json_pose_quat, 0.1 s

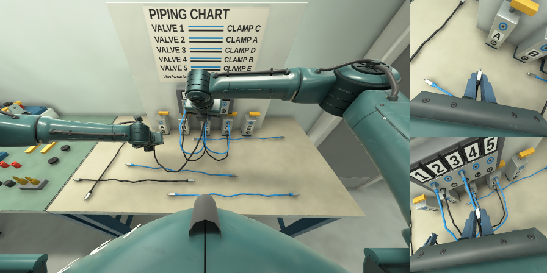R 536 -5 248, 55 -10 -83, -19 -98 -1, 11. L 537 238 94, 56 14 -82, 23 -97 -1, 11. Base. Head 0 45. Camera 111 0 566, 71 0 -71, 0 -100 0
{"right": {"position": [0.536, -0.005, 0.248], "rotation": [0.022, 0.952, -0.091, 0.290], "gripper": 0.011}, "left": {"position": [0.537, 0.238, 0.094], "rotation": [0.039, -0.947, -0.109, -0.300], "gripper": 0.011}, "base": [0.000, 0.000, 0.000], "head": [-0.001, 0.787]}

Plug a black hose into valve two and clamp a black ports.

{"right": {"position": [0.574, 0.027, 0.237], "rotation": [0.004, 0.954, -0.050, 0.295], "gripper": 0.000}, "left": {"position": [0.576, 0.239, 0.083], "rotation": [0.020, -0.952, -0.048, -0.302], "gripper": 0.000}, "head": [-0.001, 0.784]}
